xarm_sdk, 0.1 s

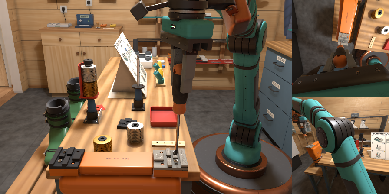R 864 -163 1129, 1 -1 -100, -75 -66 0, 31. Camera 1338 -55 1292, -87 -33 -37, -36 93 1
arm.set_servo_cartesian([863.5, -163.4, 1128.5, -179.9, -1.1, -48.6])
arm.set_gripper_position(243)

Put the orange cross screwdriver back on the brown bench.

arm.set_servo_cartesian([836.7, -170.0, 1148.8, -179.9, -1.0, -59.6])
arm.set_gripper_position(168)
